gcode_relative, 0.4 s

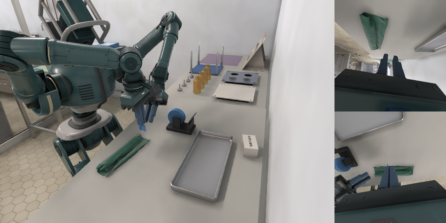R 466 -75 1077, -2 8 -100, 25 -96 -8, 2. L 379 40 997, 26 -72 -64, 97 20 16, 15. Base. Camera 933 -485 1440, -57 67 -48, 77 63 -5

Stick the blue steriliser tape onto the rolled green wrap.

T1 G91 G1 X4.0 Y-4.6 Z-7.9 A-0.1 B1.3 C-13.8 S3.3
T2 G91 G1 X0.0 Y0.0 Z0.0 A0.0 B0.0 C0.0 S11.6
